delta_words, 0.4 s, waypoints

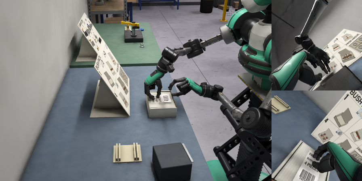R 92 646 1166, 18 98 1, -98 18 -6, 8, tips 15 35 125, 24 59 125, 7 58 125, -10 40 67, -21 39 59. L 178 620 1174, -90 41 -13, 42 91 -5, 24, tips 15 -27 124, 23 -66 125, 6 -66 125, -10 -40 66, -22 -39 60. Base. Camera 717, 0 47 89, 100 1 0

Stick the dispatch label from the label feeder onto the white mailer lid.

R right 5 up 8 away 1 tipleft 4 open 17t500494499i501513501m499509500r500500500l500500500 L right 29 up 6 near 16 tipaway 1 cw 1 tipright 1 open 29t500516500i500484500m500484500r500500500l500500500 B500500500
